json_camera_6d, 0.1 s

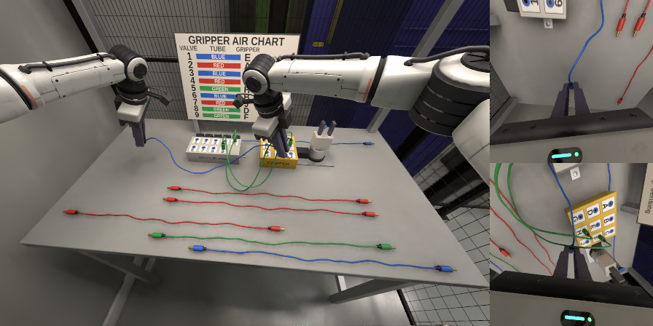R 122 -37 559, 35 57 74, 52 -78 36, 13. L -354 -76 596, -33 60 73, 10 79 -60, 13. Camera 1357, 0 -68 -73
{"right": {"position": [0.122, -0.037, 0.559], "rotation": [-0.782, -0.260, 0.566, 0.517, -0.778, 0.357], "gripper": 0.013}, "left": {"position": [-0.354, -0.076, 0.596], "rotation": [0.938, 0.123, 0.323, 0.102, 0.793, -0.600], "gripper": 0.013}}

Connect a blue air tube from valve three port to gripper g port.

{"right": {"position": [0.117, -0.050, 0.556], "rotation": [-0.746, -0.415, 0.521, 0.613, -0.733, 0.293], "gripper": 0.000}, "left": {"position": [-0.321, -0.091, 0.595], "rotation": [0.966, 0.016, 0.259, 0.144, 0.797, -0.587], "gripper": 0.000}}
